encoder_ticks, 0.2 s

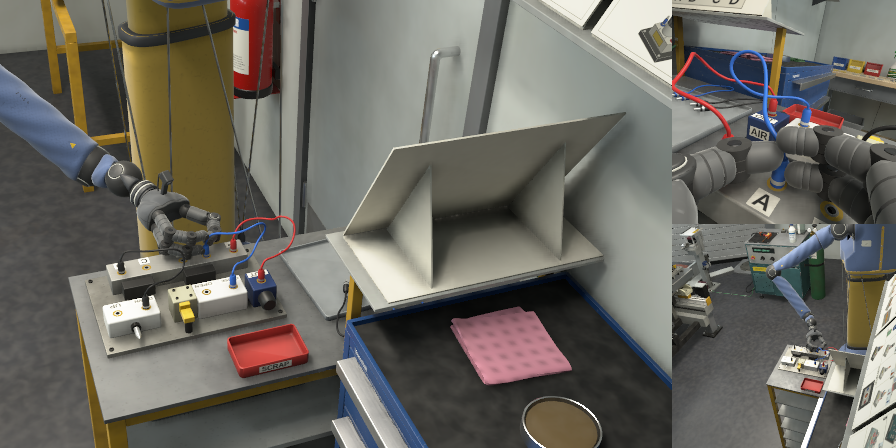R joints 30 65 -93 106 57 -13 140, 706 -403 80, 98 19 -11, 20 -98 9, 0, tips 0 -12 159, 15 4 157, -15 12 160. Torso joints 908. Base. Camera 1937 -1088 1116, -63 52 -57, 60 80 6
2388,2793,995,3253,2698,1902,3642,0,0,-12,159,15,4,157,-15,12,160,908,0,0,2048

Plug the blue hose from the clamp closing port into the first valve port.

2389,2793,995,3252,2698,1902,3643,0,0,1,151,15,-2,154,-15,-1,154,908,0,0,2048
